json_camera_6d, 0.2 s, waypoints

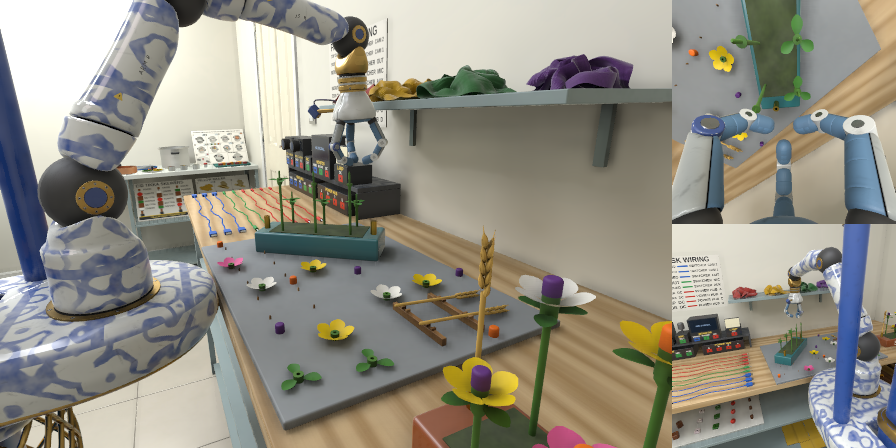R 45 -130 844, 7 95 29, 76 -24 60, 25, tips 0 -20 133, 17 10 133, -18 10 133. Base. Camera 323, -3 -96 -28
{"arm": {"position": [0.045, -0.130, 0.844], "rotation": [-0.645, -0.181, 0.743, 0.761, -0.239, 0.603], "gripper": 0.025, "thumb": [0.000, -0.020, 0.133], "index": [0.017, 0.010, 0.133], "middle": [-0.018, 0.010, 0.133]}, "base": [0.000, 0.000, 0.000]}

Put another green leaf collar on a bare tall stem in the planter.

{"arm": {"position": [0.044, -0.133, 0.793], "rotation": [-0.564, -0.210, 0.799, 0.826, -0.177, 0.536], "gripper": 0.025, "thumb": [0.000, -0.020, 0.132], "index": [0.017, 0.010, 0.132], "middle": [-0.018, 0.010, 0.133]}, "base": [0.000, 0.000, 0.000]}
